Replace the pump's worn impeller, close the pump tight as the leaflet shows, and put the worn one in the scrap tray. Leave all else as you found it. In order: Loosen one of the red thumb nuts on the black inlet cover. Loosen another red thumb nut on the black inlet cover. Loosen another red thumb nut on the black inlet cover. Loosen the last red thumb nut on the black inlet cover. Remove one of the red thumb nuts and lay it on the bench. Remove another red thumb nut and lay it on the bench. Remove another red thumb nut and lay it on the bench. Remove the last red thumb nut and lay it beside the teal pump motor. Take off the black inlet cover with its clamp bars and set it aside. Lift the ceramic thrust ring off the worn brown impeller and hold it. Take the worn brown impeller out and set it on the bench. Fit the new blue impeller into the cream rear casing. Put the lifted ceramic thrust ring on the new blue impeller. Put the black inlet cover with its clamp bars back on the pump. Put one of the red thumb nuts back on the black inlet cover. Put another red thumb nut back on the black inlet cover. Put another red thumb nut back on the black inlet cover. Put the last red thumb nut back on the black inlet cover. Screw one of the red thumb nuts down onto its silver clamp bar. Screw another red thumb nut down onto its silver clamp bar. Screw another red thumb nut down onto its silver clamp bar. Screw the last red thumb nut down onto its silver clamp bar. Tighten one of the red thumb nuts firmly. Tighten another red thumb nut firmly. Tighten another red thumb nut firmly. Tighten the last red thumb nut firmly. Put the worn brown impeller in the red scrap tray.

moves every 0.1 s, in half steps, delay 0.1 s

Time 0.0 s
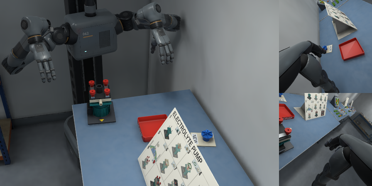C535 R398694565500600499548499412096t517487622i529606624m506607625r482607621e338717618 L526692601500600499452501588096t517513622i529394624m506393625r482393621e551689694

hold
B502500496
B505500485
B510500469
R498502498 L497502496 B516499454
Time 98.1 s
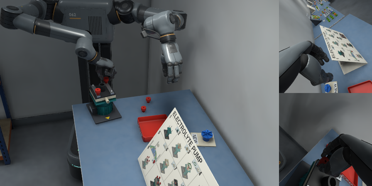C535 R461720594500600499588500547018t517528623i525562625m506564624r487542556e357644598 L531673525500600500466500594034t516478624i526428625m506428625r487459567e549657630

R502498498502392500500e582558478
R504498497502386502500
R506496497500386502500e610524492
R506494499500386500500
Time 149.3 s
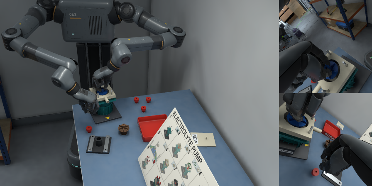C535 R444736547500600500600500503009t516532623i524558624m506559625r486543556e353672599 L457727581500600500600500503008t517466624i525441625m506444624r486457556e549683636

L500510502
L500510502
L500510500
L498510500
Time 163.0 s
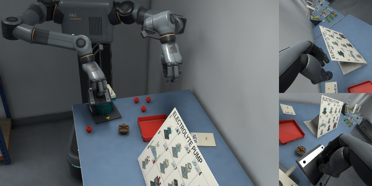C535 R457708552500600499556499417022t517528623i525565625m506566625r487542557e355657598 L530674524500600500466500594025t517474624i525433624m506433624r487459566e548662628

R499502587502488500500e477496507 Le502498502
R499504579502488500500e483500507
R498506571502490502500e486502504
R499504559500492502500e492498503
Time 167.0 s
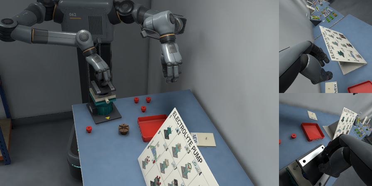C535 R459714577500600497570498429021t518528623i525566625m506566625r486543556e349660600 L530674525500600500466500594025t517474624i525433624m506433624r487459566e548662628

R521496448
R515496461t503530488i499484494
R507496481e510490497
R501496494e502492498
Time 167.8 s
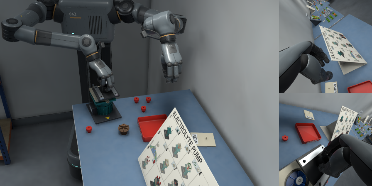C535 R463714566499600499571500429021t517528623i525565624m506566625r486543556e355659597 L531674524500600500466500594025t517474624i525433624m506433624r487459566e548661628

R487498532498500500500
R482496541
R482496543
R484498543
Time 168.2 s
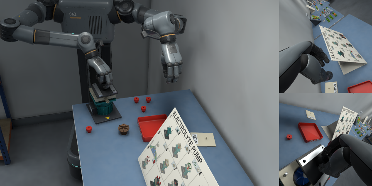C535 R460714573499600498571499429021t517528623i525565624m506566625r486543556e352660598 L531674524500600500466500594025t517474624i525433624m506433624r487459566e548661628

R485498539498500500500
R488498530
R489498522
R494498513
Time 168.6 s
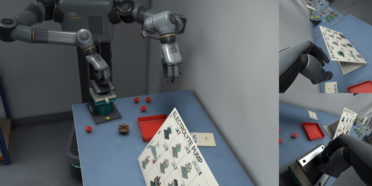C535 R457714580499600496570498429021t517528623i525565624m506566625r486543556e349660600 L531674524500600500466500594025t517474624i525433624m506433624r487459566e548661628

hold
hold
hold
hold
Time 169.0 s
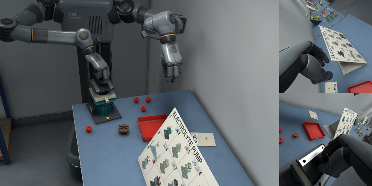C535 R457714581499600497571498429021t517528623i525565624m506566625r486543556e348660600 L531674524500600500466500594025t517474624i525433624m506433624r487459566e548661628

R502500502
R502502502
R500506500
R500508500
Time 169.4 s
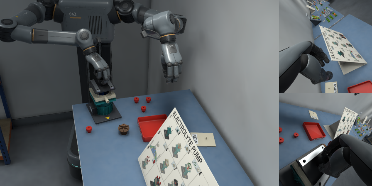C535 R457715581499600497571498429021t517528623i525565624m506566625r486543556e348661600 L531674524500600500466500594025t517474624i525433624m506433624r487459566e548661628

R500508500e502500498
R500508502
R498508500
R500508502
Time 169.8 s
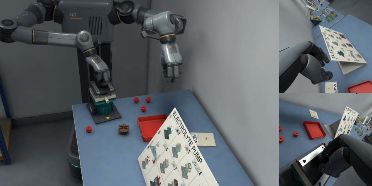C535 R457717581499600497571498429021t517528623i525565624m506566625r486543556e349662600 L531674524500600500466500594025t517474624i525433624m506433624r487459566e548662628

R500508502
R500508502
R498508500
R498508500
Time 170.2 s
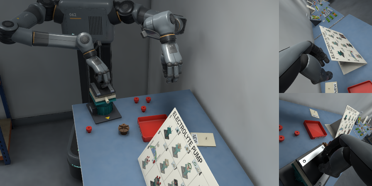C535 R457720582499600497571498429021t517528623i525565624m506566625r486543556e349663600 L531674524500600500466500594025t517474624i525433624m506433624r487459566e548662628

R500508500
R500508500
R500508500
R500508502
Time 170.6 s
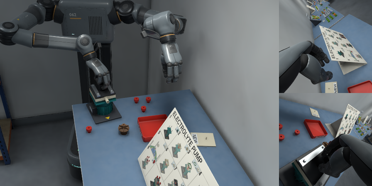C535 R457722581499600497571498429021t517528623i525565624m506566625r486543556e349665600 L531674524500600500466500594025t517474624i525433624m506433624r487459566e548662628

R498508502
R498506502
hold
R500498500
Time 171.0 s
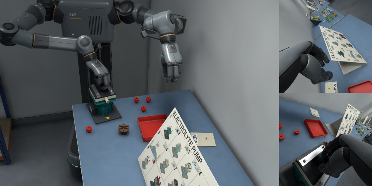C535 R457723581500600496571498429021t517528623i525566624m506566625r486543556e349666600 L530674525500600500466500594025t517474624i525433624m506433624r487459566e548662628

hold
hold
hold
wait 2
R498500502500498500500t501516496i499492498m500491497
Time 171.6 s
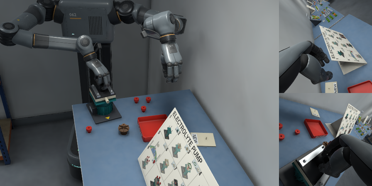C535 R457723581499600497571498429021t517528623i525566624m506566625r486543556e349665600 L531674525500600500466500594025t517474624i525433624m506433624r487459566e548662628

R498500502500496500500t500501500i500499500m500499500
R500500500500496500500t500499500i500501500m500501500
R500500500500494500500t500499500i500502500m500502500
R500500500500494500500t500499500i500502500
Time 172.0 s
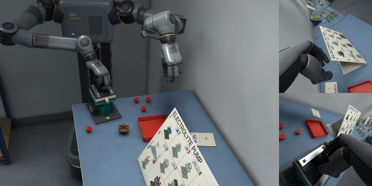C535 R457723581499600497572498431025t517525624i525567625m506568625r486543556e349665600 L531674525500600500466500594025t517474624i525433624m506433624r487459566e548662628

R498498500500494500500t500498500i500503500m500502500
R498494500500494500500t500492500i501508500m500508499r500498504
R500488500r500497506
R500474500500496500500t500495500i500504500m500505499r500498507
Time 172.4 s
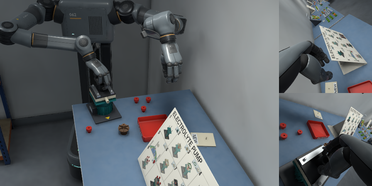C535 R457722581499600497575498434035t517521624i526573625m506573625r487542558e348664600 L531674524500600500466500594025t517474624i525433624m506433624r487459566e548662628

R497462492500494500500m500501500r500499506
R488462461502490500500m500499500r500500505
R477472429502484500500
R470482407502478500500e481470509
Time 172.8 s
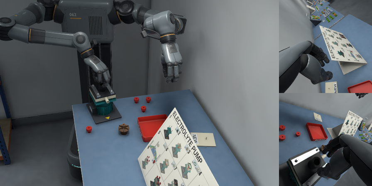C535 R455715576499600497579499439041t517518624i526575625m506576625r487540566e346660601 L531674525500600500466500594025t517474624i525433624m506433624r487459566e548662628

R466492396502474498500e493474505 Le502502500
R466504392502474498500
R467520398500476500500
R472542407500476500500
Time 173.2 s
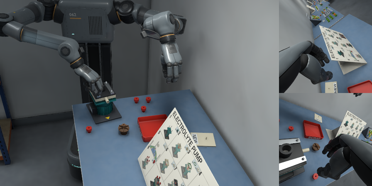C535 R448714553501600499589499455041t517518624i526575625m506575625r487540566e344655602 L530674525500600500466500594025t517474624i525433624m506433624r487459566e548662628

R475570423500474500500
R481588442500474500500
R486598460500474500500
R490600475500476500500e539558492
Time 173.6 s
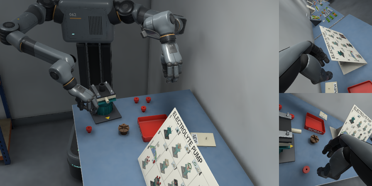C535 R443730538501600500596499473041t517518624i526575625m506575625r487540566e351664599 L530674524500600500466500594025t517474624i525433624m506433624r487459566e548662627

R496592486500480500500
R499574494498484500500
R500554500498488500500
R498528500498492500500
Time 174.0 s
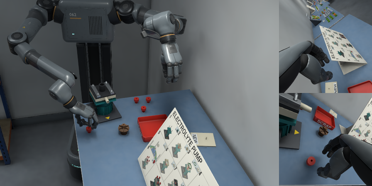C535 R442749535500600500599500487041t517518624i526575625m506575625r487540566e359676598 L531674524500600500466500594025t517474624i525433624m506433624r487459566e548662627

hold
hold
hold
hold
R500510514t500503500i500497500m500497500
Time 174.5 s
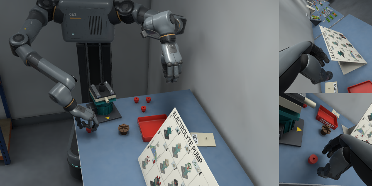C535 R442751535500600500599500490041t517518624i526575625m506575625r487540566e360679598 L531674525500600500466500594025t517474624i525433624m506433624r487459566e548662627

R500520528t500505500i500495500m500495500
R501524532i500495500m500495500
R502524526t500504500i500495500m500495500
R500520516t500504500i500495500m500495500
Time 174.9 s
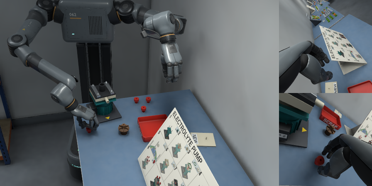C535 R442755540500600500599500489032t517522624i526570625m506570625r487540566e358680599 L530674525500600500466500594025t517474624i525433624m506433624r487459566e548662627

R499516506t500504500i499495500m500495500
Rt500504500i499495500m500495500
Rt500504500i499494500m500495500
Rt499501500i499494500m500498500
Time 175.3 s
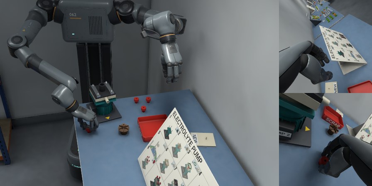C535 R442758542500600500599500489022t517526624i525564625m506564625r487540566e357682600 L531674524500600500466500594025t517474624i525433624m506433624r487459566e548662627

Rt500503499i500498499m500499499
Rt501509497i500497498m500497498r500500498
Rt502514496i500496498m500495498r500500497
R500496500t501514497i500495498e501490496
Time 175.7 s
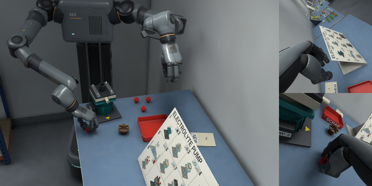C535 R442758542500600500599500489020t517527623i525563624m506564624r487540565e357682600 L531674524500600500466500594025t517474624i525433624m506433624r487459566e548662627

R500476500t501512497i499494498m500494498r500500497
R500454500500496500500r500500497
R502438502500484500500
R500428502500468500500r500500497
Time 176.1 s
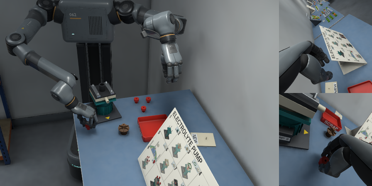C535 R442751542500600500600500492019t517528623i525563624m506564625r487540562e356678599 L531674525500600500466500594025t517474624i525433624m506433624r487459566e548662627

R500410502500454500500
R503394508502444500500e532458483
R508386515502438500500r500501498
R512384525502438500500
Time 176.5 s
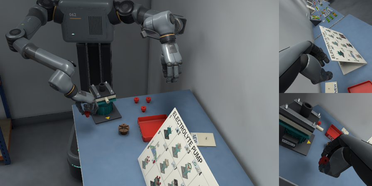C535 R442731543500600499596500528019t517528623i525563624m506564625r487540559e359672597 L530674524500600500466500594025t517474624i525433624m506433624r487459566e548662627

R517394544502438502500
R523412563500436500500r500501499
R530450580500440500500e529478494
R533488588502446502500e526490496
